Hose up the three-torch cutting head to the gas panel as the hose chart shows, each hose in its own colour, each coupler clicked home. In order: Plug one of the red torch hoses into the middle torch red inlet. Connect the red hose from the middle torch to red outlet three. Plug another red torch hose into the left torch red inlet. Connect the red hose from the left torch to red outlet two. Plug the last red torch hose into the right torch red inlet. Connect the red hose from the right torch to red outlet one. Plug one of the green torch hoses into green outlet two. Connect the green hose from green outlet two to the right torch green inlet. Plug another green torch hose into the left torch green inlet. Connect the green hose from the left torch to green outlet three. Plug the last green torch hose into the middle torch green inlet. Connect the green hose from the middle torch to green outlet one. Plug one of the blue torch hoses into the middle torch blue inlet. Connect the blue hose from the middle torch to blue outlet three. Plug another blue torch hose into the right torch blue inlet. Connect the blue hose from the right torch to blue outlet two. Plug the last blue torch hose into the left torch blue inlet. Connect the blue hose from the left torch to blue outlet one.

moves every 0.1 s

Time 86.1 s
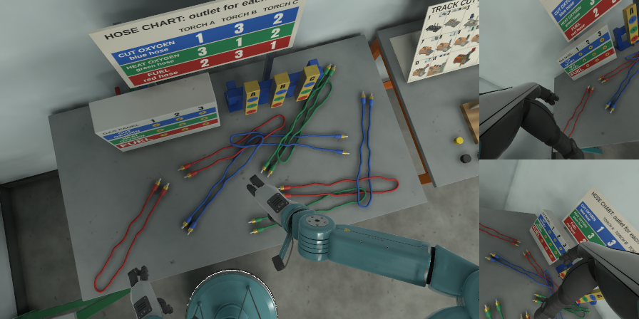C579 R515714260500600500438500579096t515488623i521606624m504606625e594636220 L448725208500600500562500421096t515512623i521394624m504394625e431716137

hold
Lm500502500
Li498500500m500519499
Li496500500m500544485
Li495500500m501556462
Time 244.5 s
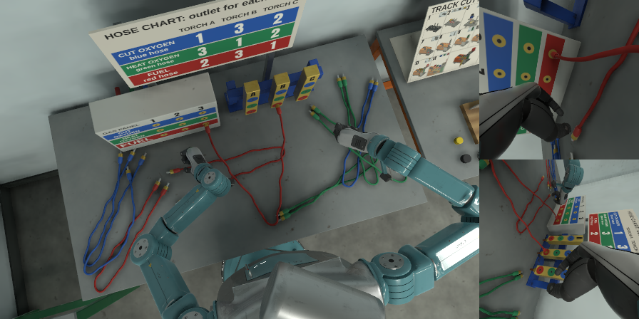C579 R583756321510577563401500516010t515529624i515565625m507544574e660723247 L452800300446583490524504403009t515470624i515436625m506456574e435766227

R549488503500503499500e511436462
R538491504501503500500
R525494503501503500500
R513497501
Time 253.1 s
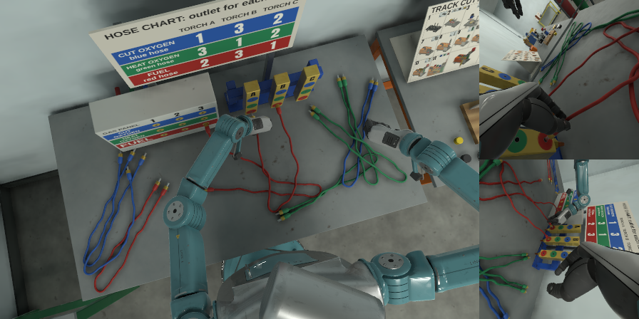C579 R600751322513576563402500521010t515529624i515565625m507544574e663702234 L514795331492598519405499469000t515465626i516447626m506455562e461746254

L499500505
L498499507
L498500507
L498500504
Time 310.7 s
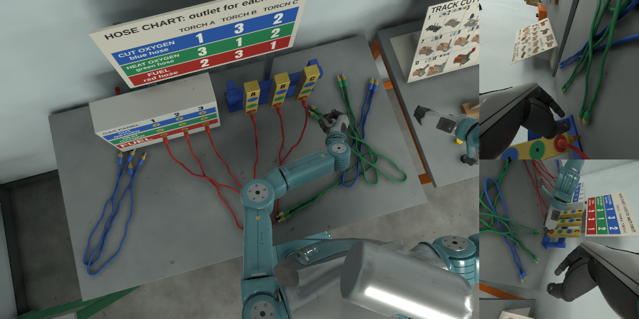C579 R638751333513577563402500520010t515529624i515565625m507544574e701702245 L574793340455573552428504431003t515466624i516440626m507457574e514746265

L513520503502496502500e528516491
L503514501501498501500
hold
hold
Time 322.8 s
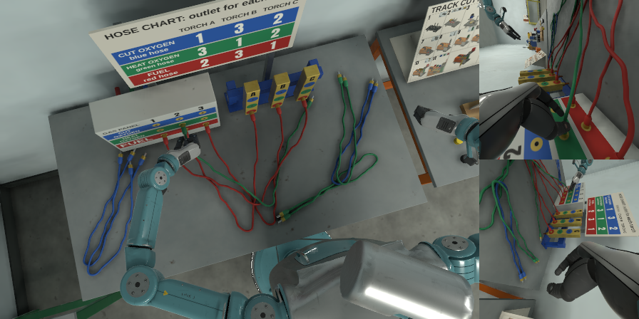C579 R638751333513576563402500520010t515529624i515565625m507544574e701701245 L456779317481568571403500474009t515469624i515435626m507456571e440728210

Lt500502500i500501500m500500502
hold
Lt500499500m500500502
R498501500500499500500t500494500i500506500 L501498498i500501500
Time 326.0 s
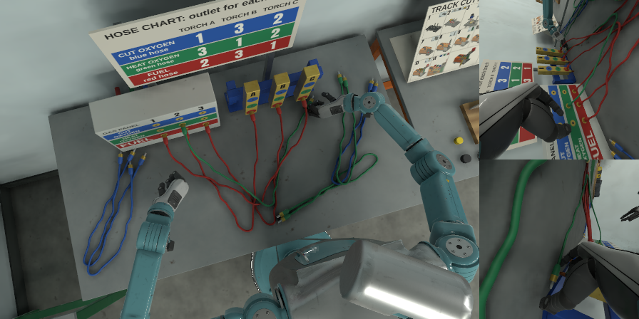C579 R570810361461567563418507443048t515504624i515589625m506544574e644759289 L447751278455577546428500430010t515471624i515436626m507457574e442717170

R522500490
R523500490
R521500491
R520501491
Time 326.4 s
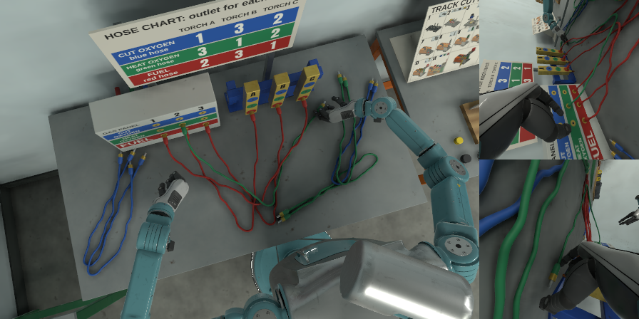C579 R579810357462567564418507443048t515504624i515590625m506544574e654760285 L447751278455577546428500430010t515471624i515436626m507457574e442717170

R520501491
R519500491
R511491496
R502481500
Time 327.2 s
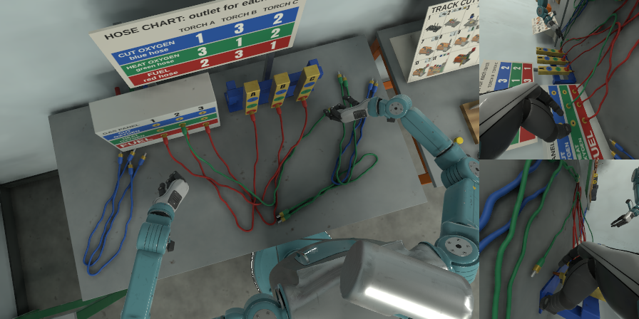C579 R585799354462567564418507443048t515504624i515590625m507544574e664755284 L448751278455577546428500430010t515471624i515436626m507457574e442717170

R500499500
hold
hold
R501498498
R502496495500501500500
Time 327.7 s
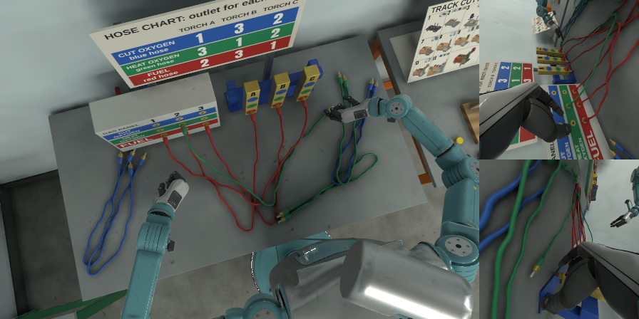C579 R585798354461567564418507443048t515504624i515590625m506544574e664754284 L447751278455577546428500430010t515471624i515436626m507457574e442717170

R504492490500505500500
R505488486499511500500
R505486482499518501500
R503486480498523502500e523492486
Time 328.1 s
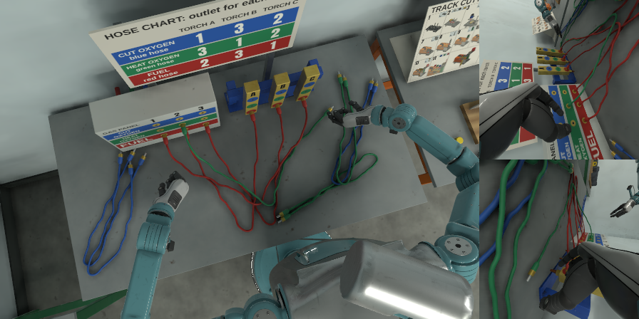C579 R588793348474567569408506460048t515504624i515589625m506544574e672751280 L447751278455577546428500430010t515471624i515436626m507457574e442717170

R498489480498524502500t500506500i500495500e512504486
R489494482498524502500t500511500i500489500e497519489 Le500503500
R483497485499525502500t500512500i500488500
R476499491499529503500t500511500i500488500
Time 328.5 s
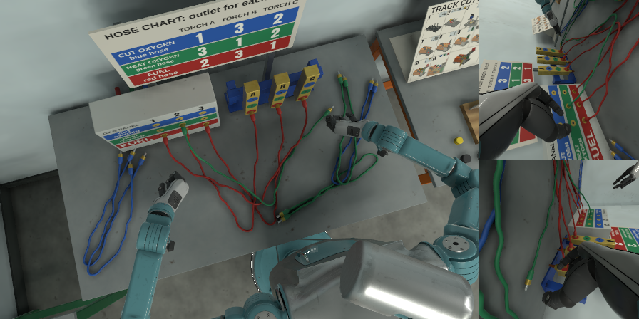C579 R585791341494569572401503489034t515513624i515580625m506544574e673757275 L447751278455577546428500430010t515471624i515436626m507457574e442717170

R470499499500532503500t500510500i500488500
R471503506500534503500t500509500i500488500
R476509511500535503500t500509500i500495500
R484515510500534503500t500508500i500495500
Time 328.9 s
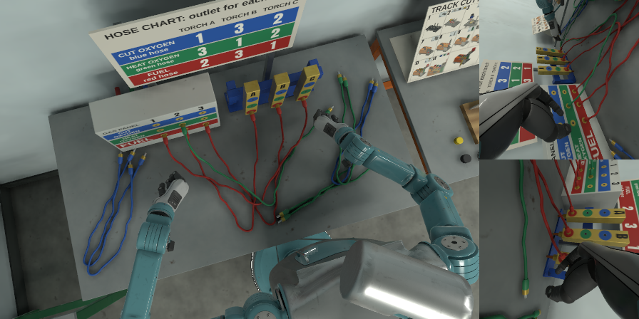C579 R574793343528570565409498542016t515525624i515568625m507544574e649774274 L447751278455577546428500430010t515471624i515436626m507457574e442717170

R491518507500533502500t501503499i501494499
R496516503500526501500t500499500i500499500
R498511501501517501500t500501500i500498500
R499506501501509500500t501512497i501490497m500500498
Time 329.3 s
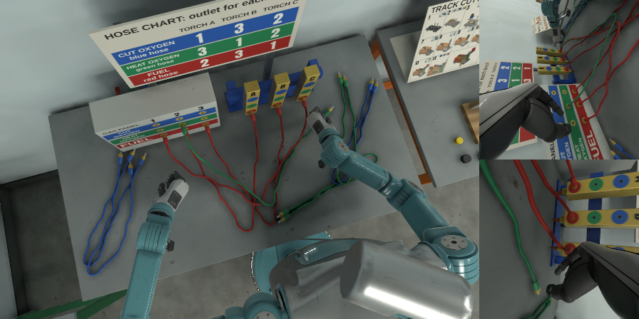C579 R573799344545571554427495568013t515526624i515565625m507544574e632780271 L447751278455577546428500430010t515471624i515436626m507457574e442717170

Rt500502500i500499500m499500500
Rt500505499i500494499
Rt499496502i499506502m500500501
hold
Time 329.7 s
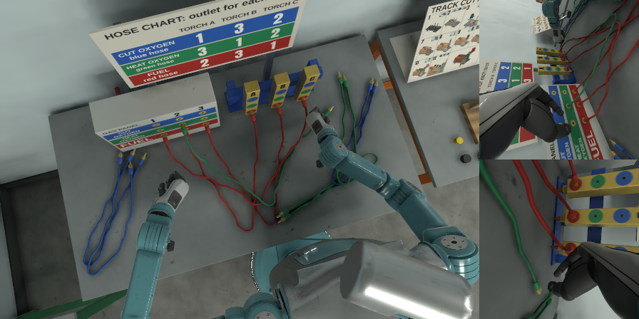C579 R573799344547571553429496570005t515532624i516560625m506544574e631780271 L447751278455577546428500430010t515471624i515436626m507457574e442717170

R501503501t500497501
R504511503
R506520505
R506526505500499500500
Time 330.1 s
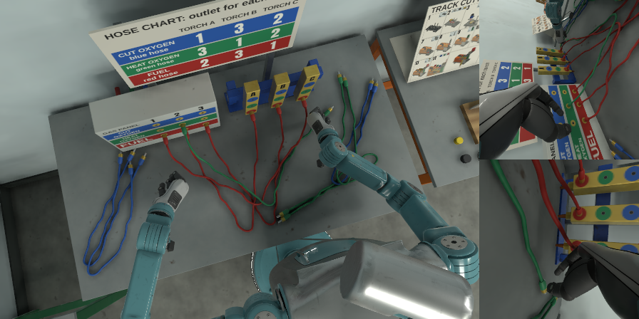C579 R574803345547571553429496570010t515529625i515564626m506544574e632781270 L447751278455577546428500430010t515471624i515436626m507457574e442717170

R504526504
R502519502
R500512500
R500506500
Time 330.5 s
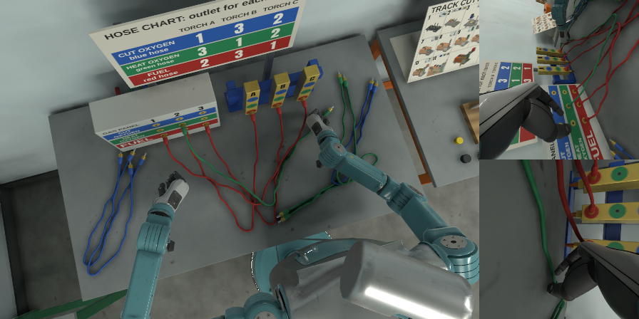C579 R575811346547571553428495569010t514529624i515564626m506544574e633782268 L447751278455577546428500430010t515471624i515436626m507457574e442717170

R500503500
hold
Rt502505500i500495500
Rt502506500i501494500
Ri501494500
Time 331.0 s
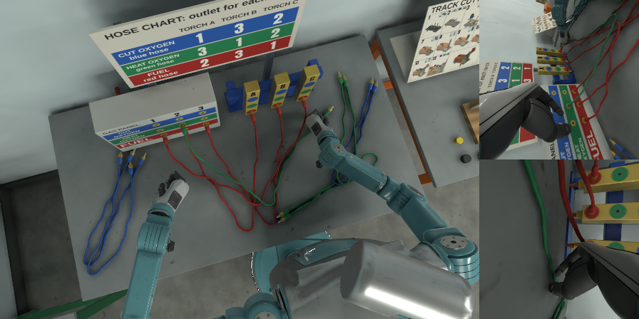C579 R575812346547571553428495569006t513531625i515561626m506544574e633782268 L447751278455577546428500430010t515471624i515436626m507457574e442717170

Rt502506500i501493500
Rt502505500i501493500
Rt501505500i501492499
Rt501505500i501490498
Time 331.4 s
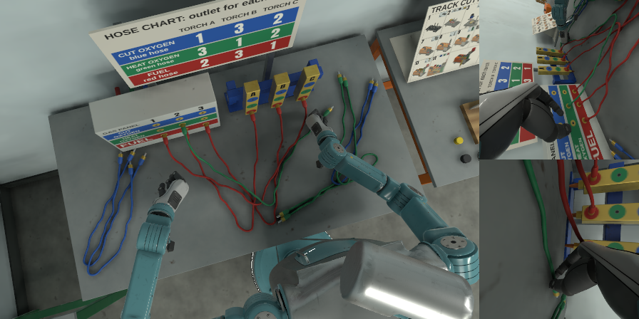C579 R575811346546570554428495569000t514537625i516557627m506544574e633782268 L447751278455577546428500430010t515471624i515436626m507457574e442717170

Rt501506500i501491498
Rt501506500i501491498
Rt502511497i502487496
Rt504522491i505475490m500500497
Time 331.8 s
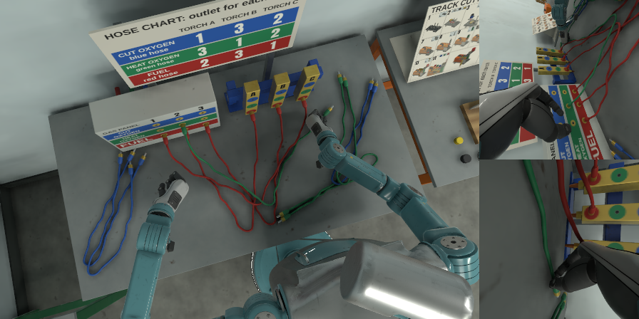C579 R575811346546570554428495569000t514538626i516556627m506544574e633782268 L447751278455577546428500430010t515471624i515436626m507457574e442717170

Rt505533484i507465482
Rt505535483i507464481m500500497
Rm500500497
Rm500500497
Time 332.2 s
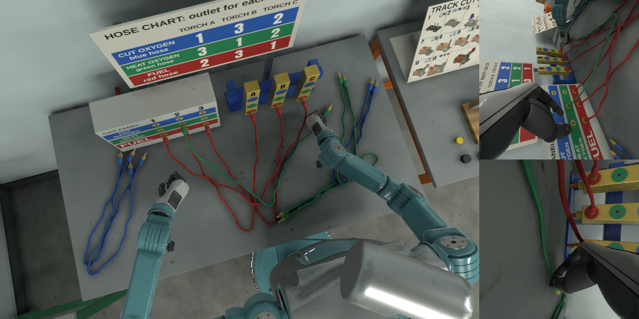C579 R575811346546570554428495569000t514539625i516555627m506544571e633782268 L448751278455577546428500430010t515471624i515436626m507457574e442717170

Rm500500497
R501501501m500500497
R502496502m500500497
R506489505499499500500m500500497
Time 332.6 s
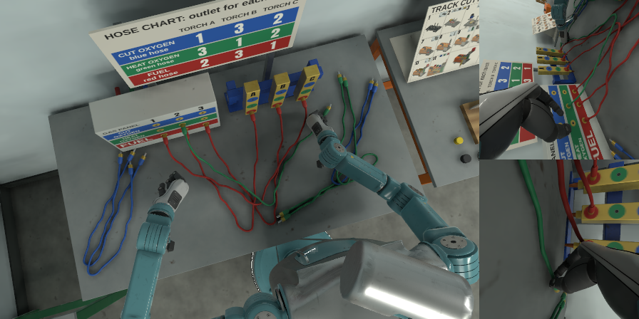C579 R575810346546571553428495569000t514539625i516555627m506544566e633782268 L447751278455577546428500430010t515471624i515436626m507457574e442717170

R514479513499495500500m500500497e519490513
R525475517499490500500t505533484i507465482m500500497e534485515
R540479513499486500500t503526489i505472487m500501498e553482507
R552486503499483500500t503523491i504475489m500501498e568478497
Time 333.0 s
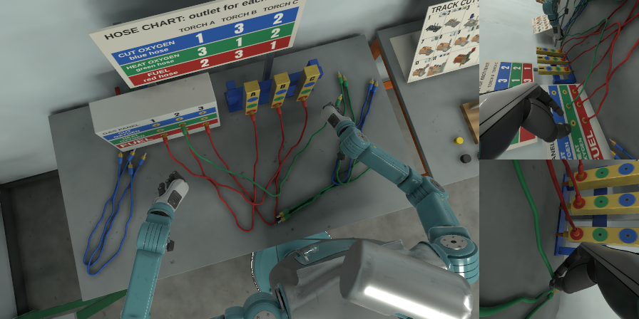C579 R585802352539571558419496559000t514539625i516555627m506544563e647776272 L447751278455577546428500430010t515471624i515436626m507457574e442718170

R557493489499482500500t503526489i505472487
R550494477499482500500t504529487i506468485
R527490462498481500500t504532485i506465483
R500485455498481500500t505534484i507464481
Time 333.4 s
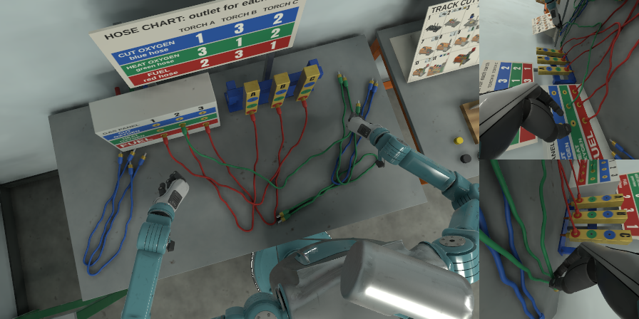C579 R603798341520572566405497532000t514538625i516554626m506545562e676764265 L448751278455577546428500430010t515471624i515436626m507457574e442718170

R476480459498482500500
R461477470498482499500t505534483
R454474483498481499500
R451474492499481499500m500500501
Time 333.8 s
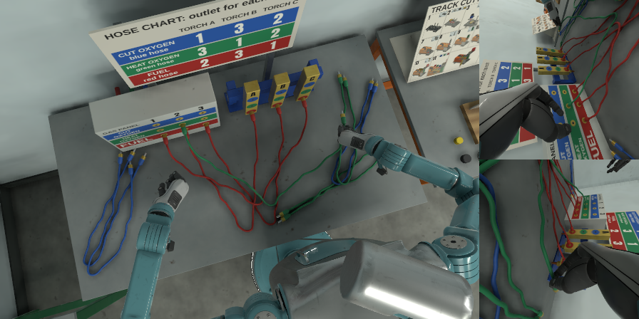C579 R589789330506573568401498510000t514539625i516555626m506545562e676760269 L447751278455577546428500430010t515471624i515436626m507457574e442718170

R450474498499481500500
R450477503499482500500t504531486i506467484
R455481510499482499500i507467483
R463488516499484499500i506468484
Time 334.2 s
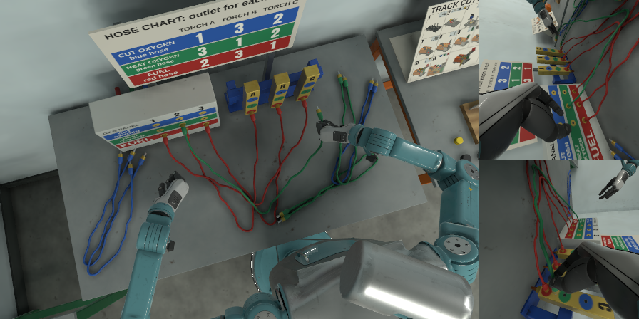C579 R566779332487574566402500481000t515539625i516555626m506545563e663758282 L447751278455577546428500430010t515471624i515436626m507457574e442718170

R476495522499488500500t504533484i507465482
R486501523499493501500i507464481
R494503518i507465482
R498503511500499500500t503526489i505472487m500500499
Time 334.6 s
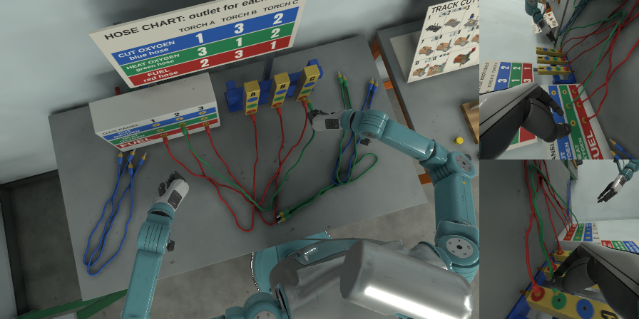C579 R560779340481575563404499472000t515539625i516555626m506545563e655755288 L447751278455577546428500430010t515471624i515436626m507457574e442718170

R499501505t502518493i503480492
Rt502518494
Ri502480492
hold
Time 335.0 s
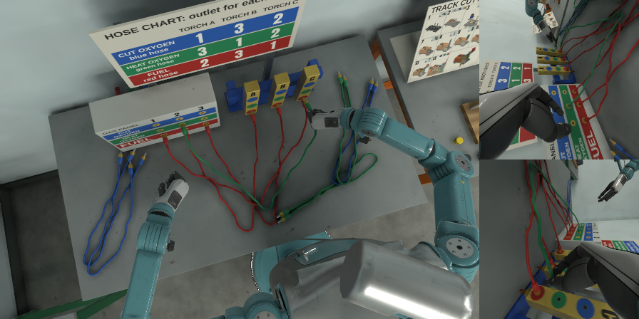C579 R560779341481575564404500472000t516539625i519556627m506545562e654755289 L447751278455577546428500430010t515471624i515436626m507457574e442718170

hold
hold
hold
hold
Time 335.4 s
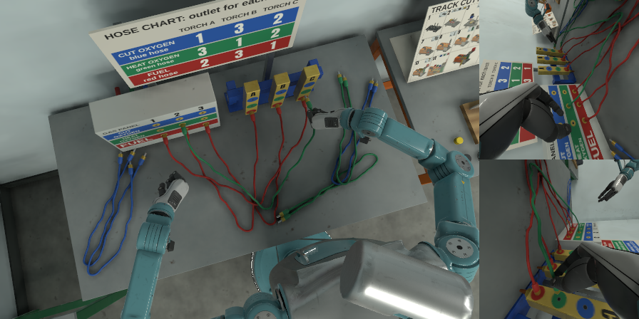C579 R560779341481575564404500472000t514540625i516557627m506545562e654755289 L447751278455577546428500430010t515471624i515436626m507457574e442718170

hold
hold
R502499502
R504498504m500500501
R504497505
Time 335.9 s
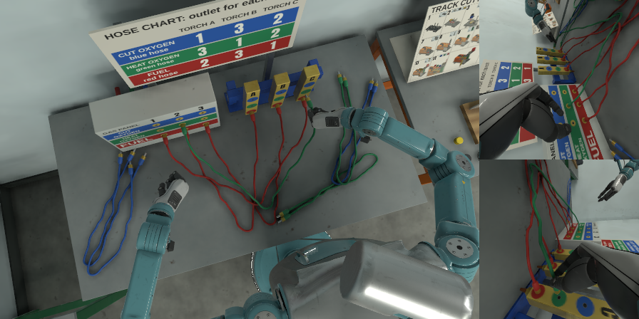C579 R561779342481575564404500472000t514540625i516557627m506545562e655755289 L447751278455577546428500430010t515471624i515436626m507457574e442718170

R502498505
R500499505
R499499505
R498499506
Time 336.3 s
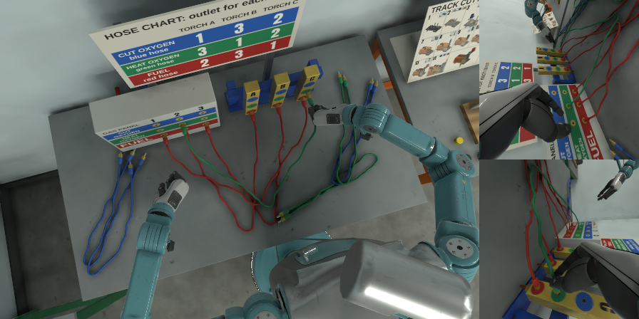C579 R561779344481575563404500472000t514540625i516557627m506545563e654754289 L447751278455577546428500430010t515471624i515436626m507457574e442718170

R498500506
hold
hold
Rt502520492i504475490
Rt503523490i505472488
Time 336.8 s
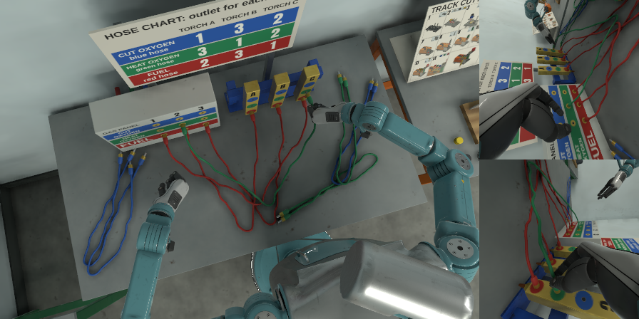C579 R561779345481575564404500472000t514540625i516557627m506545563e653754290 L448751278455577546428500430010t515471624i515436626m507457574e442718170

Rt503526489i505469487
Rt503523490i505472488
R498501501501502500500t502521492i504474490m500500499
R494502501502508500500t503524490i505472488
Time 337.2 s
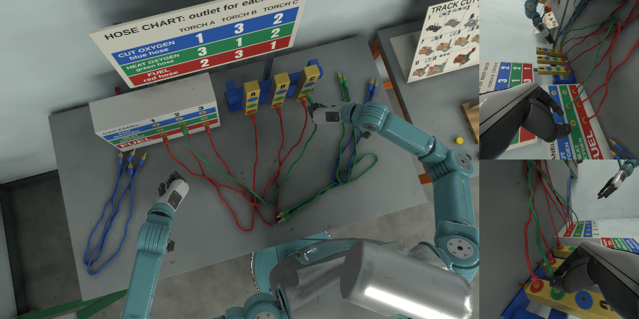C579 R561779345482575564404500473000t514539625i516556627m506545563e653754290 L448751278455577546428500430010t515471624i515436626m507457574e442718170

R491502502502511501500t504528488i506469486
R493501506502508501500t504531486i506467484
R496501511t504533483i507464481
R497500514
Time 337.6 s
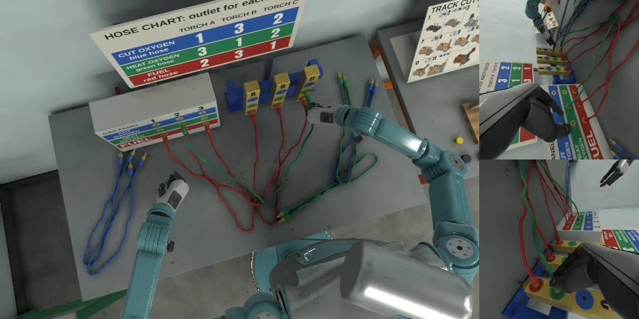C579 R558779347488573567401500483000t515539625i517555627m506545562e650756289 L447751278455577546428500430010t515471624i515436626m507457574e442718170

R497499515m500500501
R497499513t504533484
R499499507
R502500500
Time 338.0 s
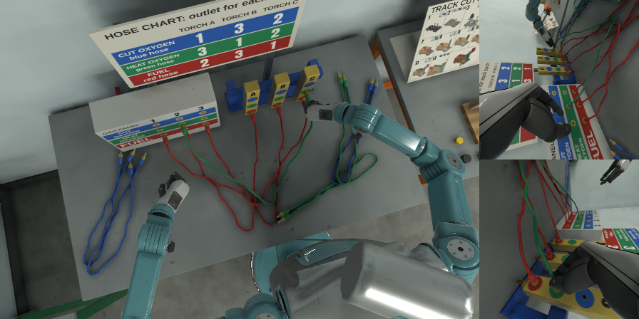C579 R558779348488574567401500483000t515539625i517555626m506545563e649756290 L448750278455576546428500430010t515471624i515436626m507457574e442718170

R504501495
R503500496
Rt504532485i506466482
hold
Rt504533484i507464481
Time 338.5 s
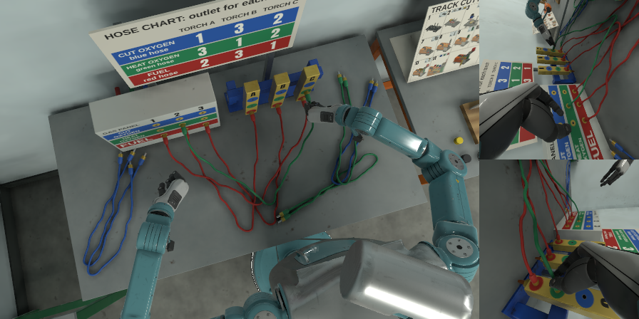C579 R559779347488573568401500483000t515539625i516555627m506545563e650756289 L447751278455577546428500430010t515471624i515436626m507457574e442718170

R500500499i507464481
Rt503526488i505471486m500499501
R500499500t502509496i502490495m500499505
R500499501t501493499i500506498m500499510
Rt501490500i499509499
Rt500488501i498509499m500500507
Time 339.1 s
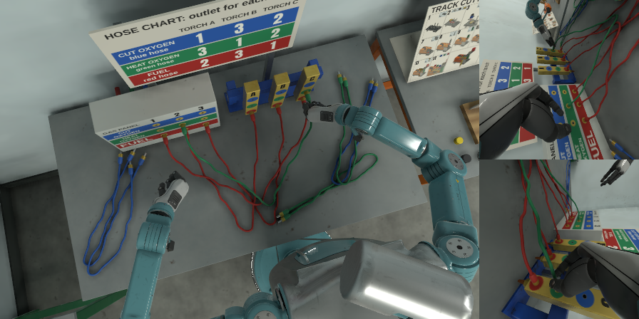C579 R559779348488573567401500483000t515538623i516559626m507544570e650756289 L447751278455577546428500430010t515471624i515436626m507457574e442718170

R500499499t500492501m500500502
Rt500498500i500502500m500500501
Ri500499500
hold
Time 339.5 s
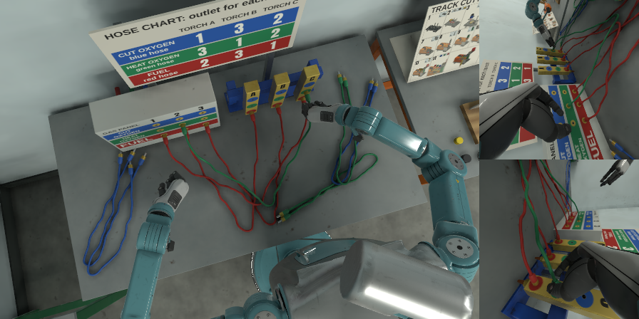C579 R559779347488573568401500483010t515529624i515565625m507544574e650756289 L447751278455577546428500430010t515471624i515436626m507457574e442718170

R500498500501502501500
R500493500503506503500
R504486502507512506500
R512477507513518512500
